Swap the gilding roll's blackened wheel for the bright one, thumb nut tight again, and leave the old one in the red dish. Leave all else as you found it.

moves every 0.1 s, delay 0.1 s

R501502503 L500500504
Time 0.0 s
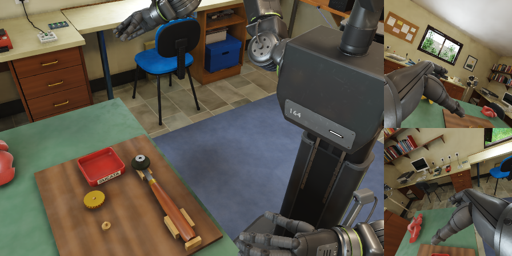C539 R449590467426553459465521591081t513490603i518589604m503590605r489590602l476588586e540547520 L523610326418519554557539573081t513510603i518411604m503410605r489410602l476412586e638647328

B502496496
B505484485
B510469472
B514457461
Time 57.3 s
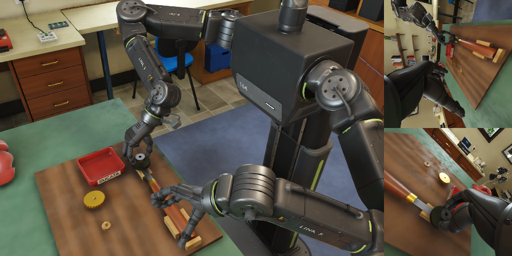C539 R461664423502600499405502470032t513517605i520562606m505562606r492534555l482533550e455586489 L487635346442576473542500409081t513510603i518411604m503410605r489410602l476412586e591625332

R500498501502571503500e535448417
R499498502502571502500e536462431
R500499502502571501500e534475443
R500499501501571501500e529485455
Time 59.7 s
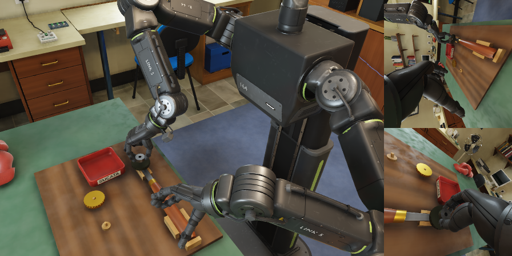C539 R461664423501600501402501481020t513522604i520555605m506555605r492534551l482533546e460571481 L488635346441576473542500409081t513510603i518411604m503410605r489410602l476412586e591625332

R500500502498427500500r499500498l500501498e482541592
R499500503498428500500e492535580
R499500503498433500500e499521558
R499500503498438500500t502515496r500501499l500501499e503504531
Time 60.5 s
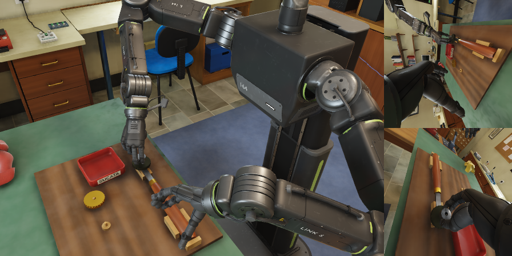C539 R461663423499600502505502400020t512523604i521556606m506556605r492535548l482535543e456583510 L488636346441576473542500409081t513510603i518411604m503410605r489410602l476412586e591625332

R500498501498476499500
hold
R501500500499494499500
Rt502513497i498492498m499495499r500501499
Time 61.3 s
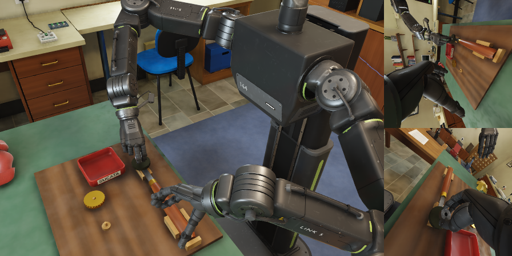C539 R461663423500600500530500405021t513522604i520555606m505555605r492536547l482535543e456588512 L488635346442576473542500409081t513510603i518411604m503410605r489410602l476412586e591625332

Li501500500m501500500r500521501l501508504
Li502500500r501546487l503534504
Lm502500500r502549465l506552486
Lr502532455l505542464
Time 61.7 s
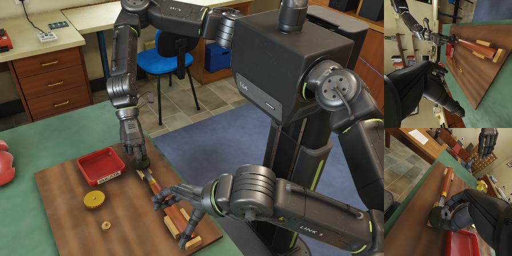C539 R461663423500600500530500405021t513522604i520555606m505555605r492536547l482535543e456588512 L488635346442576473542500409081t513510603i519411604m504410605r490435601l478425591e591625332

Ll503520464
Ll500503478
Lr500500496
R501498501 L500501503t500497501i500506501m500503500l500499497
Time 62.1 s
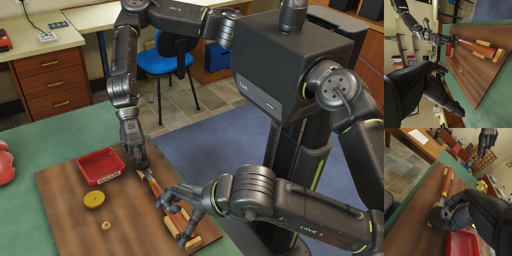C539 R461663423500600500530500405021t513522604i520555606m505555605r492536547l482535543e456588512 L488635346442576473542500409081t513511603i520411604m505410605r492467557l482468553e591625332

R501488501 L497503511501500499500t500495501m500505500
R499477503500500501500 L494505521501500498500m500505500
R495471509500502504500 L488509536502500497500t500496500m500504500
R488471518499505508500 L483512548502500497500t500491502i500505501m500504501r500499499l500500499
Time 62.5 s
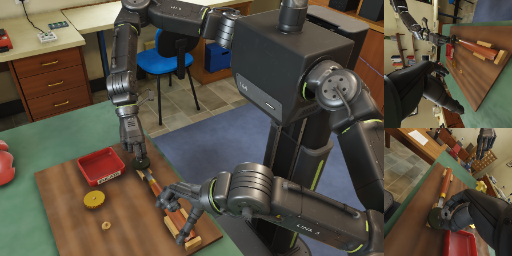C539 R460658424500600500530500405021t513522604i520555606m505555605r492536547l482535543e457586514 L486637350443578473542500409077t513506604i520417605m505415605r492467556l482467550e587627332

R481477529499508512500e513489536 L480514557502500496500t500499500i500501500m500501500r500499500
R474484538499511516500t502513497i498492498e516501545 L478515561502500496500i500499500
R469488544499513519500t502514496m500495498e519509549 L478515563502500495500
R467491546499513520500t502516496i498490498m500494498e522511550 L478515564502500496500
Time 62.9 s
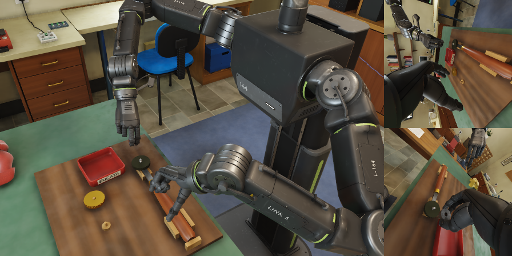C539 R454651433486599500521503402021t513522604i520556606m505555605r492536547l482535543e462585528 L480641368447581475542500409073t513503605i520418606m505417605r492466555l482467550e574633336

R467491546499513521500t501515496i499490497e524516548 L478515564503501496500e449515519
R468492546499513521500e526519545 L478515564503501496500e449506517
R467491545499514521500 L478516563503501495500e449504520
R467492546499514521500 L478516563502500495500e449499520
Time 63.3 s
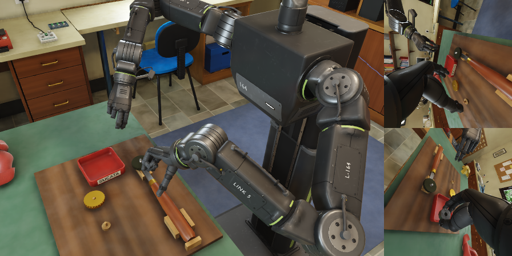C539 R442647448464593502506505400020t513523604i520555606m506555605r492536547l482535543e471590543 L473646389451584477542500409075t513504604i520417606m505417605r492466555l482467550e558637342

R467492545499514521500 L478516563502500496500e450498524
R467492545499513520500 L478516563502500496500e451500529
R469493543499513520500 L479517561503500496500
R472494539500512518500 L481519555503500496500
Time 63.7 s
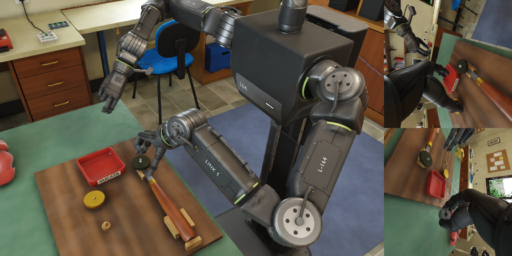C539 R431644463445583508489503401020t513523604i520555606m506555605r492536547l482535543e481596554 L466651410456587479542499409075t513504604i520417606m505417605r492466555l482467550e543638352

R478495531500510515500 L486522540
R485496522500507511500 L492523524
R492498512 L498518510
R497499505t501511497i498493498m499497499 L500511503
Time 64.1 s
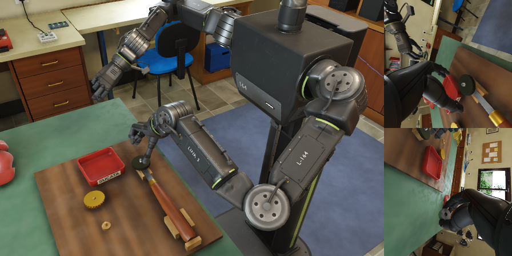C539 R423642473434574514479500402020t513523604i520555606m506555605r492536547l482535543e485599557 L462657423459589480542499409075t513504604i520417606m505417605r492466555l482467550e537641359

hold
Rm500497499
Ri499492498
hold
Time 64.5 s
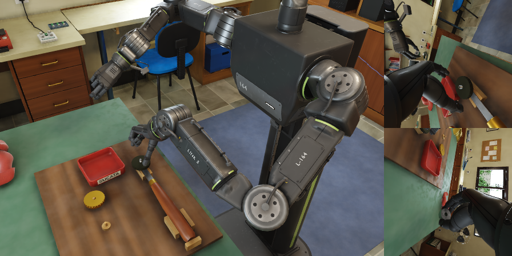C539 R422642475433572515478500402021t513522604i519556606m505555605r492536547l482535543e486600558 L461660423459589481542500409075t513504604i520417606m505417605r492466555l482467550e537642360

hold
hold
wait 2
R502500498 L502500499
hold
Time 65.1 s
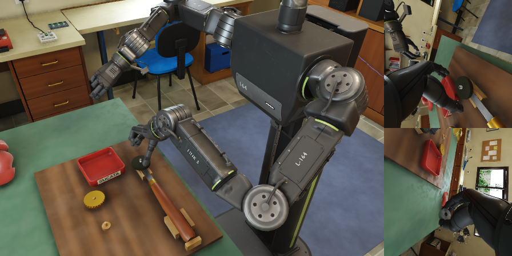C539 R422642475433572515478500402021t513522604i520556606m505555605r492536547l482535543e486600558 L461660423459589481542500409075t513504604i520417606m505417605r492466555l482467550e537642359

hold
R502500499
Rt500510497
hold
Lt500499500
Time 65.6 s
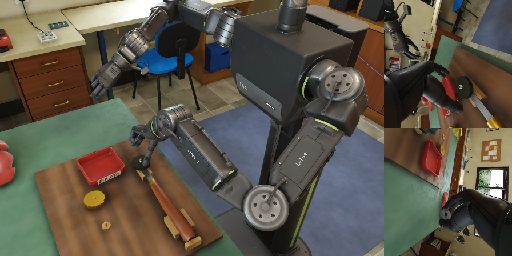C539 R422642474433572515478500402021t513522604i520556606m505555605r492536547l482535543e486600558 L461660423459589481542500409075t513504604i520417606m505417605r492466555l482467550e538642359

L502506499t500494500i500504500m500505500
L502515499
L502521499t500495500i500504500m500505500
L502523499t500499500i500499500m500501500
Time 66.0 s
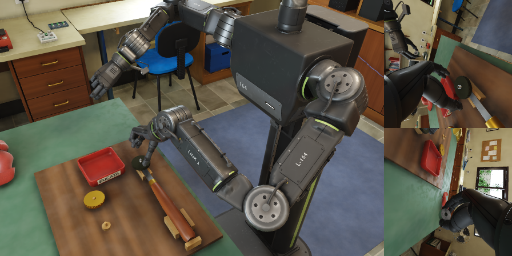C539 R422642474433572515478500402021t513522604i520556606m505555605r492536547l482535543e486600558 L462661423459589481542500409066t513499604i520421606m505421605r492466555l482467550e538643359

L502520499t500490500i500504500m500505500r500500499
L502515499t499500500i500502500m500501500r500501500
L502510500t500495500i500502500m500503500
Lt500504500m500499500
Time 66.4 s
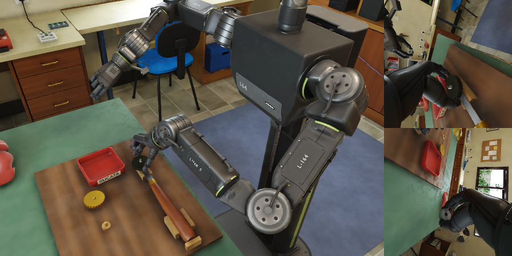C539 R423642474433572515478500402021t513522604i520556606m505555605r492536547l482535543e486600558 L462668423459589481542500409058t513494605i520424606m505425605r492466555l482467550e541646360

Lt500503500
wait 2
Li500499500m500501500
Lt500494500i500505500m500506500
Lt500489500i500511500m500512500
